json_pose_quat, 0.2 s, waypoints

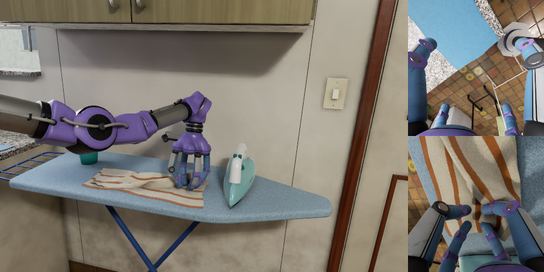R 588 -656 903, -24 6 -97, 48 -86 -17, 35, tips 0 -27 179, 29 0 178, 0 28 179, -27 0 179. L 444 406 1199, 0 0 -100, 0 -100 0, 195, tips 0 110 179, 110 0 179, 0 -110 179, -110 0 179. Camera -268 -806 1345, 95 11 -30, 13 -99 3
{"right": {"position": [0.588, -0.656, 0.903], "rotation": [0.060, -0.959, -0.255, 0.107], "gripper": 0.035, "thumb": [0.000, -0.027, 0.179], "index": [0.029, 0.000, 0.178], "middle": [0.000, 0.028, 0.179], "ring": [-0.027, 0.000, 0.179]}, "left": {"position": [0.444, 0.406, 1.199], "rotation": [0.000, -1.000, 0.000, 0.000], "gripper": 0.195, "thumb": [0.000, 0.110, 0.179], "index": [0.110, 0.000, 0.179], "middle": [0.000, -0.110, 0.179], "ring": [-0.110, 0.000, 0.179]}}

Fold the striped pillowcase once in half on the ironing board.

{"right": {"position": [0.592, -0.653, 0.902], "rotation": [0.059, -0.959, -0.255, 0.106], "gripper": 0.026, "thumb": [0.000, -0.022, 0.179], "index": [0.026, 0.000, 0.179], "middle": [0.000, 0.023, 0.179], "ring": [-0.021, 0.000, 0.179]}}
